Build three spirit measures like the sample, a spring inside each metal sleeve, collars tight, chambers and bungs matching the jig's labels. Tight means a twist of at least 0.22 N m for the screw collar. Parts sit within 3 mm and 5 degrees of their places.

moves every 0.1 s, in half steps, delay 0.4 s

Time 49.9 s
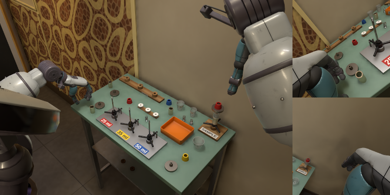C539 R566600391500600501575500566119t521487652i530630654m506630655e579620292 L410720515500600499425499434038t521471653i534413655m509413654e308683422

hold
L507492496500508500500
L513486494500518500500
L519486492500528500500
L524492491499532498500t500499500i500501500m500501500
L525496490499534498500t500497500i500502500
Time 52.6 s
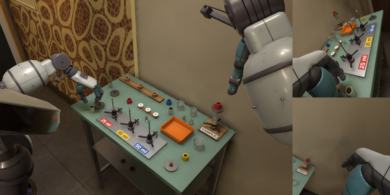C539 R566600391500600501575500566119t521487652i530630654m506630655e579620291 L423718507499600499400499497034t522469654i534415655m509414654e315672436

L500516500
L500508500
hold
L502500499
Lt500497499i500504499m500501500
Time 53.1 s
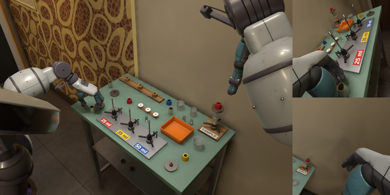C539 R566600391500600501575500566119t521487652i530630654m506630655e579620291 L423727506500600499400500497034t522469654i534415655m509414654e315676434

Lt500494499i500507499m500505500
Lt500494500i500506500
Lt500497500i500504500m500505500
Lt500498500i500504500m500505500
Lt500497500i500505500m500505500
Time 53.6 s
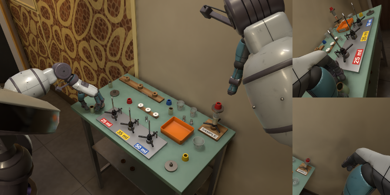C539 R566600391500600501575500566119t521487652i530630654m506630655e579620291 L423728506500600500400500497034t522469654i534415655m509415654e315676434

Li500505500m500505500
Lt500501500i500505500m500505500
Lt500498499i500501499m500501499
Lt500494498i499501499m500501499
Lt500492498
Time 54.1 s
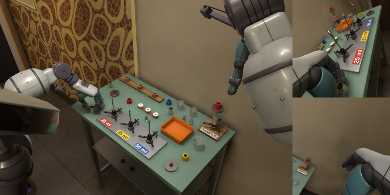C539 R566600391500600501575500566119t521487652i530630654m506630655e579620291 L423728506500600500400500497020t522463653i534424655m509422654e315676434

Li499502499m500502499
hold
Lm499503499
hold
Lt501495499
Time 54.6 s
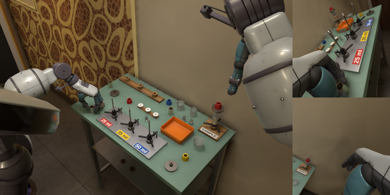C539 R566600391500600501575500566119t521487652i530630654m506630655e579620291 L423728506500600500400500497017t522462653i533425654m509424654e315676434

L500486500
L504462499
L512434495500496500500
L524414491500490500500
L535406486500486500500
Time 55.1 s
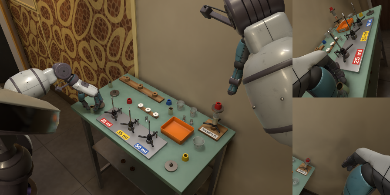C539 R566600391500600501575500566119t521487652i530630654m506630655e579620291 L423728506500600500400500497017t521462653i533425654m509424654e315676434

L546404480500482500500
L553412477498478501500
L562416475500476500500
L566422474500474500500e511428538
L574426470499472498500e514410543
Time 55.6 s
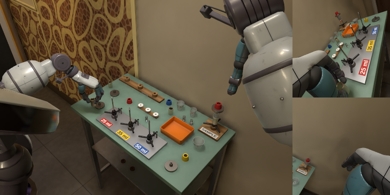C539 R566600391500600500575500566119t521487652i530630654m506630655e579619291 L427712504500600500400500491017t522462653i533425654m508424654e314670436

L564442473499474498500e512408537
L547466482500482497500
L529486489500488497500
L522492492500492497500e506458511
L522492492502492499500e509470511
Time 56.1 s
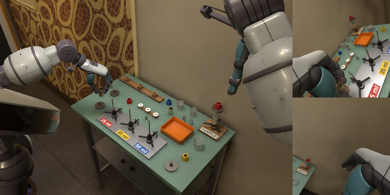C539 R566600391500600500575500566119t521487652i530630654m506630655e579620292 L443691498499600499405498470017t522462653i533425654m508424654e317653445

L522498492502492499500e513498510
L518510493500492500500t499495499e512534505
L513516494
L506512498
hold
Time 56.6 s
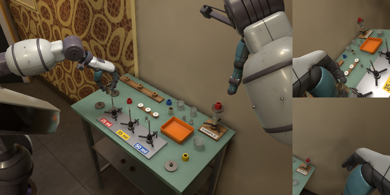C539 R566600391500600500575500566119t521487652i530630654m506630655e579619292 L451686494499600499409499459017t522462653i533425654m508424654e319638450

L500498500
hold
hold
L501508502
L503520500503498500500
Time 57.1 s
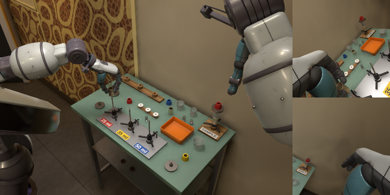C539 R566600391500600500575500566119t521487652i530630654m506630655e579620292 L454688493499600499410499456017t521462653i533426654m508424654e321644451

L502540499
L502558499
L500576500
L500582500
L498574501
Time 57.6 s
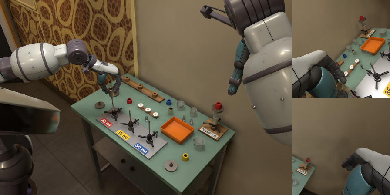C539 R566600391500600501575500566119t521487652i530630654m506630655e579620291 L454690493499600499410499456017t521462653i533426654m508424654e322645451

L500556500
L500536500
L502522499
L500510500
L500504500
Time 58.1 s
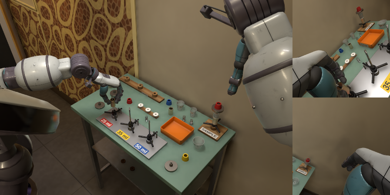C539 R566600391500600501575500566119t521487652i530630654m506630655e579620291 L454707493499600500411499455017t521462653i533426654m508424654e322652449

hold
hold
hold
L500502500
L500504500
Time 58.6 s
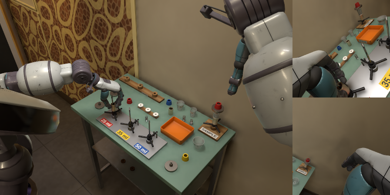C539 R566600391500600501575500566119t521487652i530630654m506630655e579620291 L454713493499600500411500455017t521462653i533426654m508424654e322655449

L500510500
L500510500
L500512500
L500510500
L500510500
L500504500
hold
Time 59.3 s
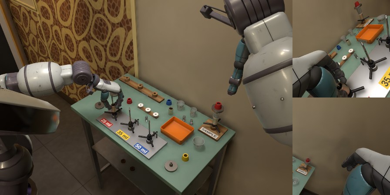C539 R566600391500600501575500566119t521487652i530630654m506630655e579620291 L454715493499600500411499455017t521462653i533426654m508424654e322656449

hold
L500502500t501495499i500502500
Lt500498500i500501500m500501500
Lt500501500i500500499m500499500
Li500499500
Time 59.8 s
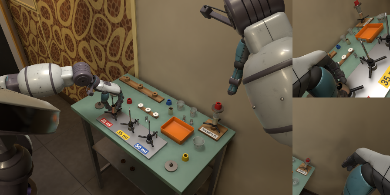C539 R566600391500600501575500566119t521487652i530630654m506630655e579620291 L454716493499600500411500455017t521462653i533426654m508424654e322657448

L500500500t500501500m500499500
L501494502t500501500i500498500m500499500
L500474503t500502500i500498500m500498500
L497454513t500506500i500493500m500493500
L490448545500496500500t500506500i500492500m500493500
L483458576498492501500
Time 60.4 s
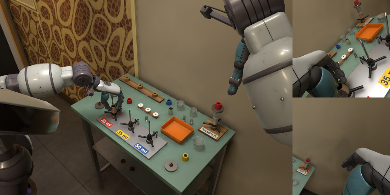C539 R566600391500600501575500566119t521487652i530630654m506630655e579620291 L454716493499600500411500455019t521463653i533424654m508423654e322657448

L479476597498490501500t500501500
L477488604500490500500i500499501
L477498604500488500500
L477502604500488500500
L477504604500488500500
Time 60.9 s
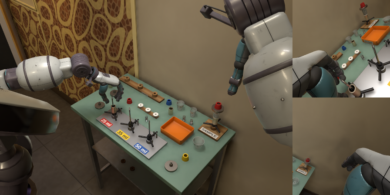C539 R566600390500600501575500566119t521487652i530630654m506630655e579620291 L453707501499600500412499453033t521469653i533416654m509416655e323654450

L477508604500488500500
L477514604501488502500
L479518603503490500500
L478520602503490500500
L478522599503488500500
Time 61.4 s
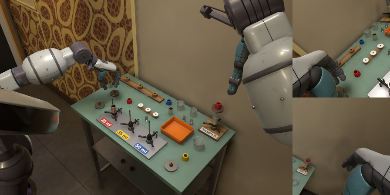C539 R566600391500600501575500566119t521487652i530630654m506630655e579620291 L447706527499600498416499445034t521469653i533415655m509415655e331662453

L480526586501490502500
L485528570501492502500
L490526547
L493524529504496502500
L496514514
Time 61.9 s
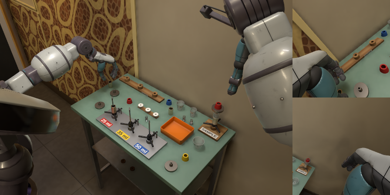C539 R566600391500600501575500566119t521487652i530630654m506630655e579620292 L442710553500600498422499438034t521469653i533415655m509415655e345669457

hold
hold
hold
hold
L505514493
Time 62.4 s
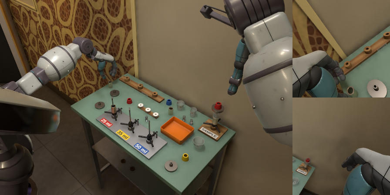C539 R566600391500600500575500566119t521487652i530630654m506630655e579620291 L440716564499600498425498434034t521469653i533415655m509415655e353672459

L508526488500500497500
L510542487
L505546493
L503546497
L500536500
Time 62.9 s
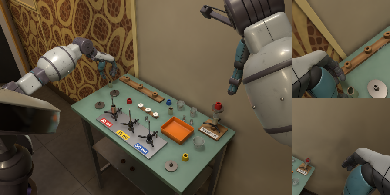C539 R566600391500600501575500566119t521487652i530630654m506630655e579620291 L440717564499600499425499434034t521469653i533415655m509415655e353672459

L500524500
L502516499
L502508499
hold
hold
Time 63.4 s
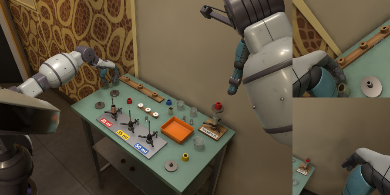C539 R566600391500600501575500566119t521487652i530630654m506630655e579620291 L441727562500600499425499434034t521469653i533415655m509415655e353677457

Lt501497500i500505500m501504500
Lt501495500i500506500m501505500
Li500507500m500505500
Lt500496500i500507499m500505500
Lt500497500i500507499m500505500
Lt500497500i500506500m500505500
